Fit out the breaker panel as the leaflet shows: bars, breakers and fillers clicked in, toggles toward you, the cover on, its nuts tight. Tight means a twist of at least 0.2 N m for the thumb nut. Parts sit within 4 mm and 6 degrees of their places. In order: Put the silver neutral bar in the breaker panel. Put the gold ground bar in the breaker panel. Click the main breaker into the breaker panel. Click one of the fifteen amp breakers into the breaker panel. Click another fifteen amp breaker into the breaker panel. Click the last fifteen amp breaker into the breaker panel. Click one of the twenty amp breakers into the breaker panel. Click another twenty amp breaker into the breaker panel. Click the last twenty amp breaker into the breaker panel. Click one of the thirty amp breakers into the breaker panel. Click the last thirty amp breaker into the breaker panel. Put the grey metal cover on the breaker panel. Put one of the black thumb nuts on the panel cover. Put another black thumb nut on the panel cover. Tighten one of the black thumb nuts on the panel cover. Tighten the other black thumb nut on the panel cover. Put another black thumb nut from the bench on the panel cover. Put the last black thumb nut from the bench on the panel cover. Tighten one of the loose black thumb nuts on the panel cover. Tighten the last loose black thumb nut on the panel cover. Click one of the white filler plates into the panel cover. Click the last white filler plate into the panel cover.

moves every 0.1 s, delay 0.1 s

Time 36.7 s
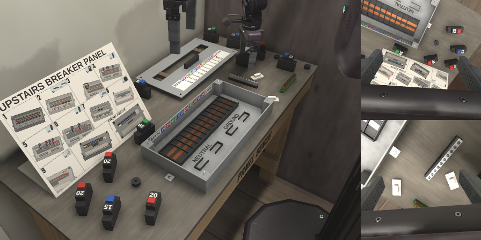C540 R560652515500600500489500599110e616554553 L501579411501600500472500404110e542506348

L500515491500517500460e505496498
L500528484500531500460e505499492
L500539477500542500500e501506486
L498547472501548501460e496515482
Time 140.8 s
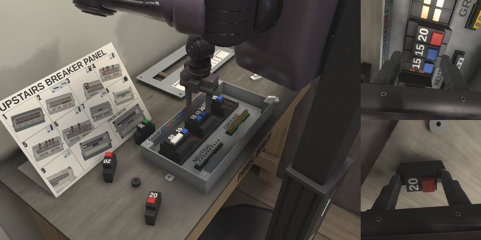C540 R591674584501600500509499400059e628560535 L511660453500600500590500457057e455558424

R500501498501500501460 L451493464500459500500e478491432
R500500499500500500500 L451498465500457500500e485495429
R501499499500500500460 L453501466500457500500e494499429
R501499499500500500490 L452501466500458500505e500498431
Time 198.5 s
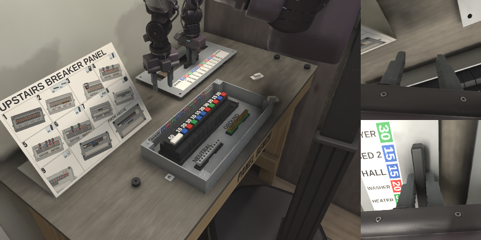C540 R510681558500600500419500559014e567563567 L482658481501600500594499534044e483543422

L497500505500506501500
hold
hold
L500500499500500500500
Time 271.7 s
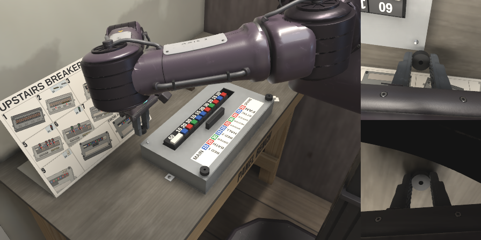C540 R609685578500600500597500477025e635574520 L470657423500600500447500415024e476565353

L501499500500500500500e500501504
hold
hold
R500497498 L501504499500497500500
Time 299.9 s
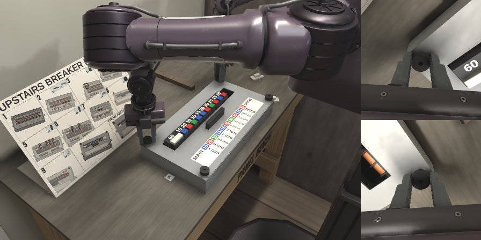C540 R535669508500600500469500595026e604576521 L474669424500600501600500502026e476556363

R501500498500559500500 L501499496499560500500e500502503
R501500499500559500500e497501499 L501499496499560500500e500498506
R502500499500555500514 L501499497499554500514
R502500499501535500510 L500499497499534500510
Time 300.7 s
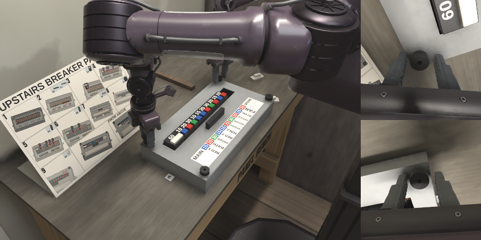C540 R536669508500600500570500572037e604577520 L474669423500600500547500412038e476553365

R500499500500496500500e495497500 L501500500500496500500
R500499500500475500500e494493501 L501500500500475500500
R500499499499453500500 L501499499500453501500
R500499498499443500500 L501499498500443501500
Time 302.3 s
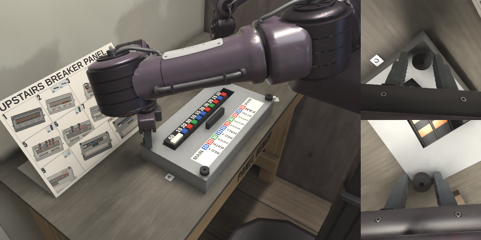C540 R535669507501600500418501443036e598563522 L474669424499600500471500596036e477571356

R500500499500441500500e490488498 L501500499500441500500e502509500
R501499499500441500500 L501500499500441501500
R501499499500441500500 L501500499500441501500
R501499499499441500500e494494498 L501500499500441500500e500501503
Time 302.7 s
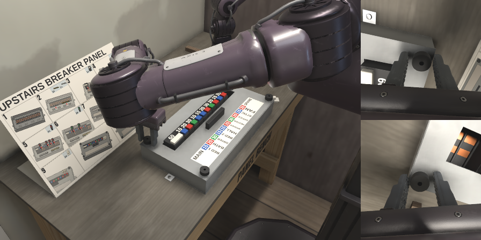C540 R535670507501600501504501400036e594557522 L474669424499600499404500526036e479576354

R501499499499441500500 L502499499500441500500
R501499499500441500500e498500499 L501498501500441501500e500500502
R500499500500441500500 L501499499500441501500e500500503
R501500500500442500500e497501499 L501498500501441500500
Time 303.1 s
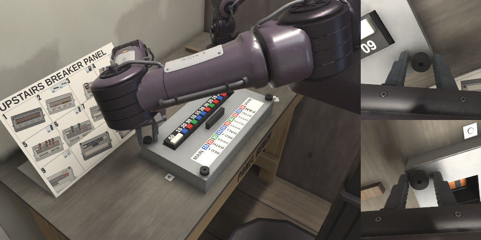C540 R535669507501600501573500432036e593556522 L473669424499600499413499450036e479576355

R500499500500445500464 L501499500501445500464
R502500499499466500500 L501500499500466500500
R500499499500488500500
hold
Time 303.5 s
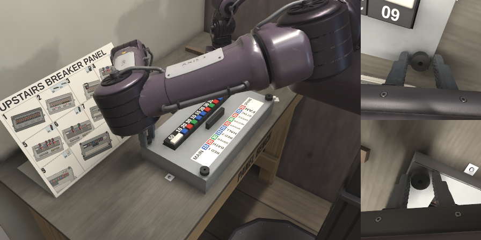C540 R535670508500600500599500489027e593554521 L474669423500600499460499408036e479578354

L501499500500500500500
hold
R502499499500505500500 L500499499500504500500
R502499500500525500500 L500499499500525500500e498493504
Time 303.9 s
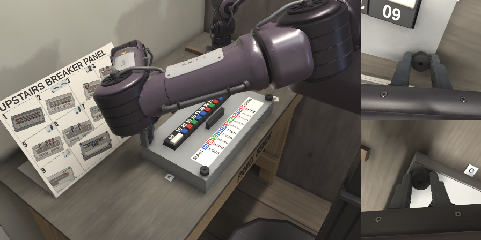C540 R535670508500600501599500487026e592554521 L474669424500600499458500409026e479578354

R502499500500547500500 L500499498500547500500
R502498499500558500500 L501499499500557500500
R503498499500560500500 L501499499500559500500
R503499499500560500500 L501499499500559500500e497490506
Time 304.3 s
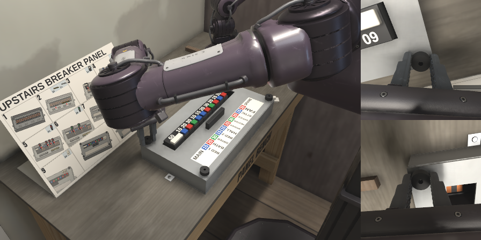C540 R535670508501600501570500428026e594558522 L473669424500600499410500456026e479575354

R503499499500560500500 L502499500500559500500
R504499498501559500500 L502499499500559500500
R504499498501560500500 L502499499500560500500e497489508
R504499498500560500500 L502499499500560500500
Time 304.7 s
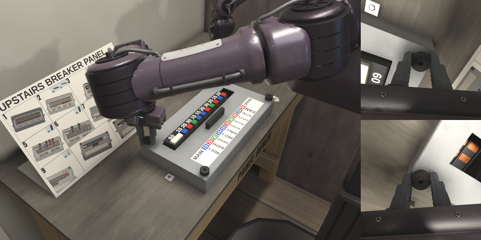C540 R535670508501600501487501401026e598564522 L473669424499600500409500542026e477571356

R503499497500559500500 L502499499499559500500
R503499497500560500500e499509498 L503499499499559500500
R503499497500560500500 L503500499500559499500
R503499497500560500500 L503500499500559499500e498487512
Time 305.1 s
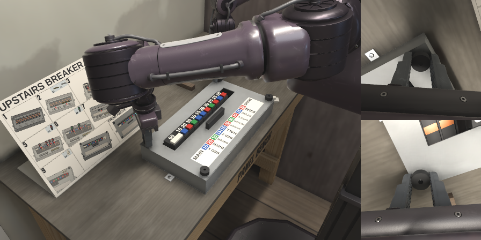C540 R535670508500600501414501448026e600568522 L473669424499600500477500597026e476566358

R503499497499560500500 L503500498499559499500
R503499497499559500500 L503500498499559500500
R502498497500559500500 L504499497499559500500
R502498497500560500500e498508497 L503499497499559500500
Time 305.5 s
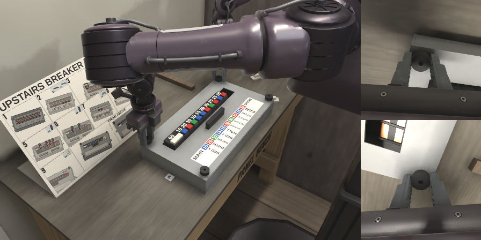C540 R535670508500600500406500534026e602573522 L474669424499600500561500579026e476560360

R501499497500560500500 L503499497499560499500
R502499498500560500500 L502500497499560499500e500494511
R502499498500560500500e498502499 L501500499500559499500e500499506
R501500498500560500500 L501500500500560500500e500502505
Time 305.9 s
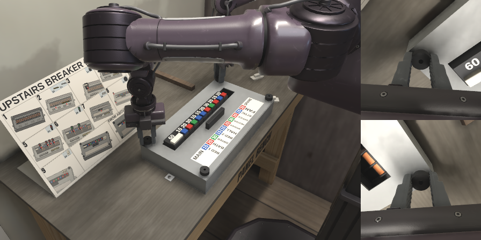C540 R535670508500600500478500598025e603576521 L474669423500600500600500492024e476556363

R501500499500560500500e498504498 L502500500500561500500e500504502
R502500498500561500500e497501499 L502500499500561500500
R502500498500557500509 L502499499500556499509
R501500498500535500500e498502499 L503499499499535499500
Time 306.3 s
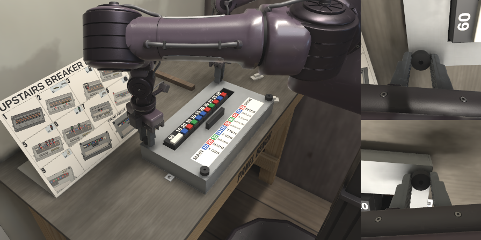C540 R535670508500600501553499585025e603576521 L473669423500600500565500424026e476555364

R501500499500513500500 L502499499500513500500
hold
hold
R500499499
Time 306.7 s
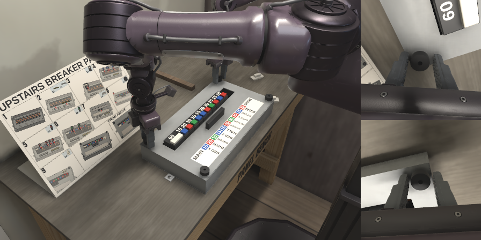C540 R535670508500600500570500572036e603577520 L474669423500600500547500412036e476553365

hold
hold
hold
hold
R501499499500475501500 L501499499500475500500
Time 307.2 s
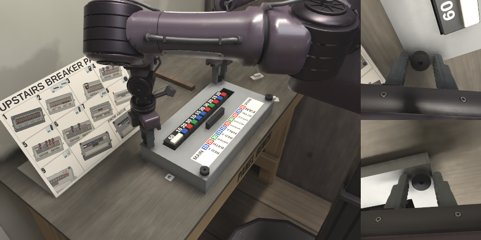C540 R535670508500600500570500572036e603577520 L474669423500600500547500412036e476553365

R501498499500451500500 L501499499500450500500
R501498499500443500500e494490502 L501500498500442501500
R501499499500441500500 L501500498500442501500
R502500499500441500500 L501500499500442500500
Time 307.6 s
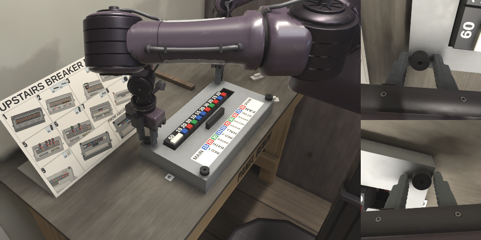C540 R535670508500600500508500600036e602573521 L474669423500600500593500463036e476559362

R501500499500442500500 L501500499500441500500
R500499500500441500500e493489501 L501500500500441501500
R501499499500445500464 L501499500500445501464
R501499500500466500500 L501499499500466500500
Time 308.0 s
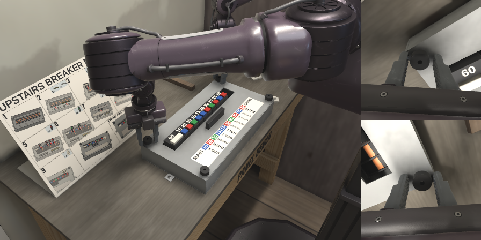C540 R535670507500600500427500569036e601569522 L474669424500600499587501548036e476565359

hold
hold
hold
R502499498500500500500
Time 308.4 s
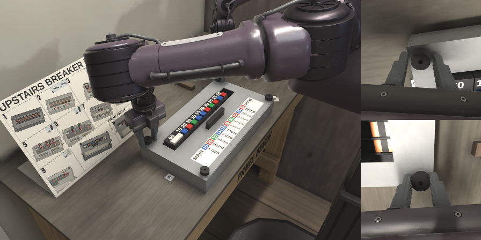C540 R535670508500600500415500553025e600569522 L474669424500600499576500565036e476566358

L501499499
hold
hold
hold
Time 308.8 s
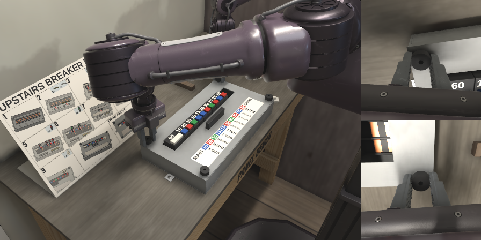C540 R535670508500600500415500553024e600569522 L474669424500600499576501565025e476566359

R502499498500504500500 L501499500501504500500
R502499498500525500500 L501499500501524500500
R502499498500547500500 L502499500500547500500
R503499499500558500500 L502499499500557500500e499488510
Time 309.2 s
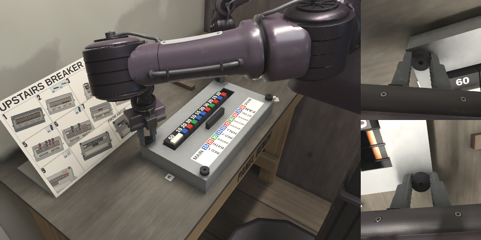C540 R534670508500600500438500579027e601571522 L474670424500600500594501534026e476564359

R503499499500561500500 L502498499500559500500
R503499499500561500500 L502498500500560500500
R503500498500560500500e499510498 L502498500500560499500
R502500498500561500500 L503499500500560499500e500485511
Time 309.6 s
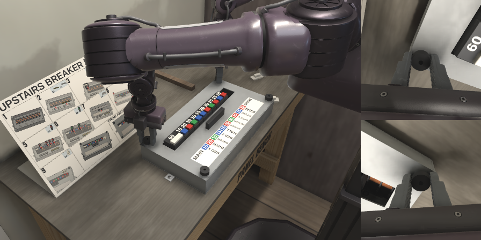C540 R535670508500600500523500597027e603575521 L474669424500600500586500449027e476558362

R502500498500556500500 L502499498500556500500
R501499498500535500500 L501499498500535500500
R501499499500513500500 L502499498500513499500
hold
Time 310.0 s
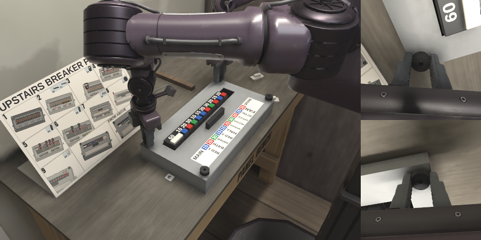C540 R535670508500600500569500573025e604577520 L474669424500600500548500412025e476554365

hold
R500500499500501500514 L501499498499500500515
R500500499500501500513 L501499498499500500513
hold
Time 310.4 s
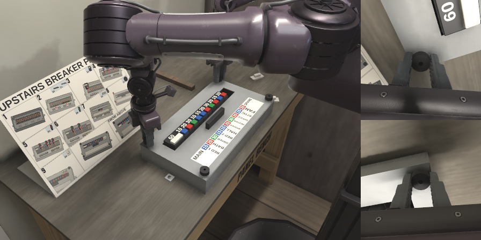C540 R535670508500600500569500572025e604577520 L474669424500600500548500412024e476554365

hold
L501499498
hold
hold
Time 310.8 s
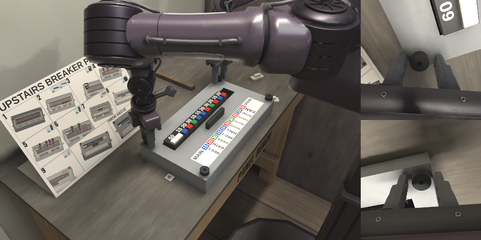C540 R535670508500600500569500572038e603577520 L474669423500600499548499412037e476554365

hold
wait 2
R502493499 L501500499501476500500
R503487499e499491503 L501500500501452500503
R506483502501501500500e502483506 L500500499500443500500
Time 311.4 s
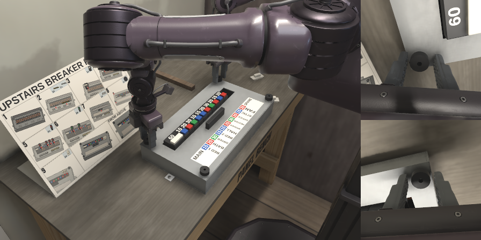C540 R535668508500600500570500572038e604577520 L474670423500600500568500426037e476555364

R512482507e507483506 L500499499500446500462
R523488515500503500500e520487506 L501499499501467500500
R533497523500506500508e531490505 L502499500501489500500
R541504526499508500500 L502499500500498500500
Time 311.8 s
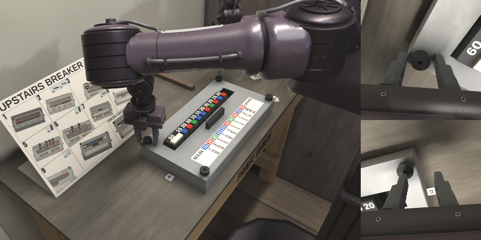C540 R542663513500600501572499569038e609570523 L474670423501600501598500479040e476560360

R544507527499509500500
R546510527500509500500
R545511527501509501500
R543513526501509500500
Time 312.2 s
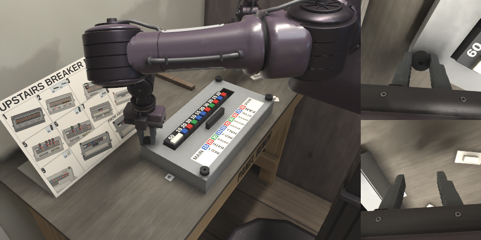C540 R564667527500600500582500557046e631567523 L474669424500600501598500480024e476561360

R539514525500509500500
R533513522500508500500
R526511518500507500500
R516509511
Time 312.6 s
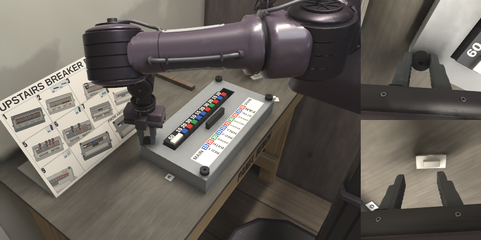C540 R578673537500600500588500547046e640565521 L474669424500600501598500480024e476561360

R507507505
R503504502501501500500
hold
hold
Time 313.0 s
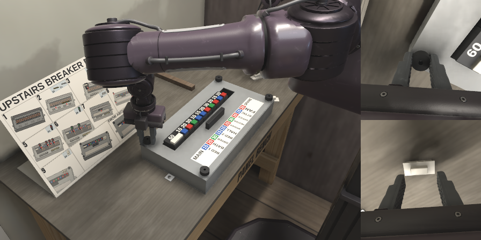C540 R580676539500600501589500546046e641566520 L474669424500600501598500480024e476561360

hold
L502500499500525500500
L502500499500549500500
L502500499500558500500e500485512
L502500499500555500500
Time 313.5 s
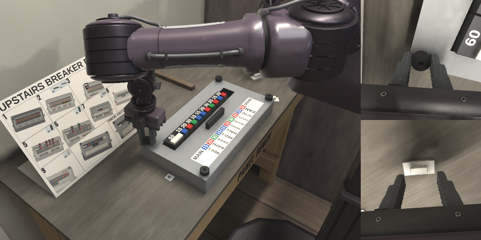C540 R580675539500600501589500545046e641566520 L474669424500600500580500440027e476557363

L501500498500536500500
hold
hold
hold
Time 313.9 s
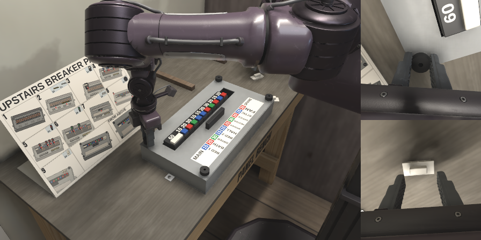C540 R580676539500600501589500545046e641566520 L474670424500600500548500412024e476554365

L499499498500500500500
L500500498500499500500
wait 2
L500500498500514500500
L501500498500528500500
L501500499500522500500
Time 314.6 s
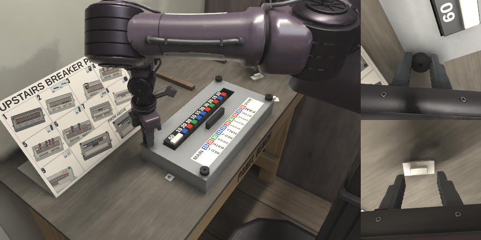C540 R580675539500600501589500546046e640566520 L474670424500600500542500409025e476554365

hold
L501500499500502500500
hold
L501500499500501500515
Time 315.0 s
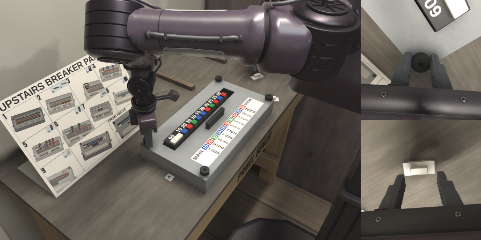C540 R580675539500600501589500546046e640566520 L474670424500600500524500403026e476553366

L501500499500501500512
hold
L500499499
L500499499
hold
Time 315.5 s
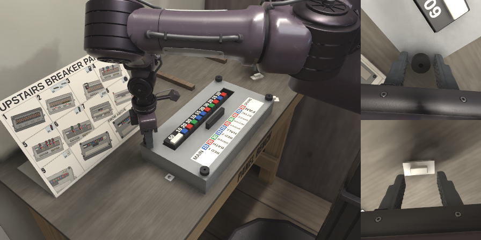C540 R580675539500600501589500545046e640566520 L474670424501600500523500403038e476553366

hold
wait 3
L499500498
hold
hold
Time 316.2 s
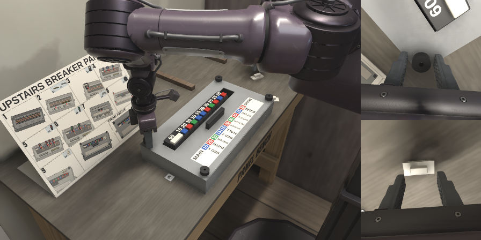C540 R580675539500600501589500545046e641566520 L474670424500600500523500403038e476553366

hold
R500504498 L501497498
R499510498 L500495498
R498515498499501500500 L500491499
R498517498 L500487500
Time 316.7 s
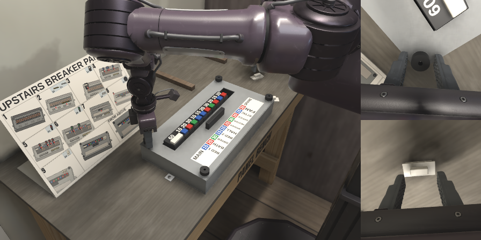C540 R580679539500600501589500545046e638568521 L474668424500600500523500403038e476552365

R499514498 L500483500500497500500
R500508498501500500460 L501482500500494500500
R501504498501500500460 L501484499500487500500
R500501498500500501460 L500487498501482500500
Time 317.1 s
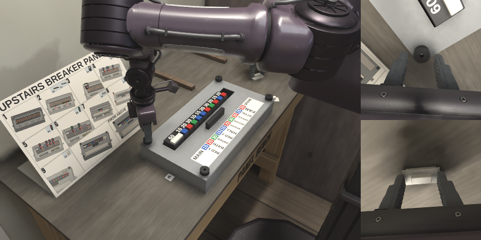C540 R579684538500600500590500545046e637570521 L474661424500600500530500404038e476548363

R500499499500500501460 L500491498501487500500
R500499499500500500471 L501495498500495500500
hold
R500499499 L500499499
